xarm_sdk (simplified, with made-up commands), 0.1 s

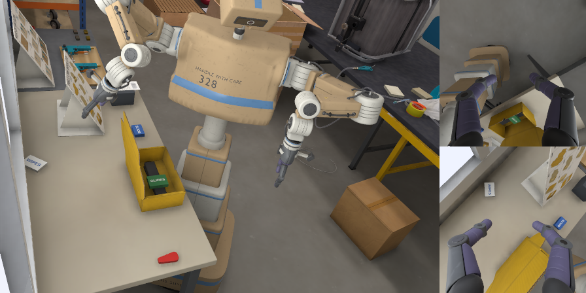R 302 -418 1103, -19 -43 -88, -95 30 6, 73, tips 0 -46 146, 0 44 147. L 317 271 1038, 0 0 -100, 100 -2 0, 59, tips 0 38 146, 0 -37 146. Base. Camera 1370 32 1942, -78 1 -62, -16 96 21
right.set_servo_cartesian([302.2, -417.7, 1102.8, 175.9, -28.0, -105.5])
right.set_gripper_position(493)
right.move_thumb(0.0, -45.9, 145.9)
right.move_index(0.0, 43.8, 146.6)
left.set_servo_cartesian([316.6, 270.9, 1038.3, 179.9, 0.2, 89.0])
left.set_gripper_position(395)
left.move_thumb(0.0, 38.1, 146.1)
left.move_index(0.0, -37.0, 146.3)
base.move(0.0, 0.0, 0.0)

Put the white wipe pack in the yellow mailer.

right.set_servo_cartesian([316.3, -447.4, 1062.3, 177.6, -30.4, -104.9])
right.set_gripper_position(502)
right.move_thumb(0.0, -45.8, 145.9)
right.move_index(0.0, 45.2, 146.5)
left.set_servo_cartesian([316.6, 271.0, 1038.1, 180.0, 0.1, 89.0])
left.set_gripper_position(398)
left.move_thumb(0.0, 38.3, 146.1)
left.move_index(0.0, -37.3, 146.3)
base.move(0.0, -0.1, 0.0)
